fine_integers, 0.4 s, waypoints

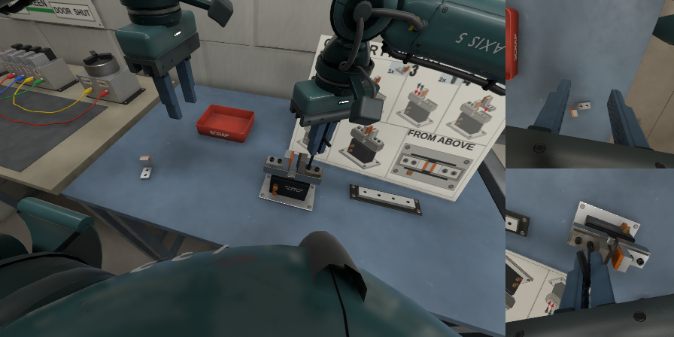R 396 -11 1021, 0 0 -100, -55 84 0, 5. L 366 231 1085, 0 0 -100, -100 0 0, 42. Base. Head 17 50. Camera 103 22 1279, 62 19 -76, 29 -96 0
39576,-1093,102137,-8926,30078,2,459,36613,23055,108463,22174,-22238,-59,4160,0,0,0,2965,8704

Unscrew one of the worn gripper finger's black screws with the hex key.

39681,-1155,102445,-15832,27166,20,0,36652,23020,108430,22173,-22234,-60,4160,2,-12,-3,2958,8700
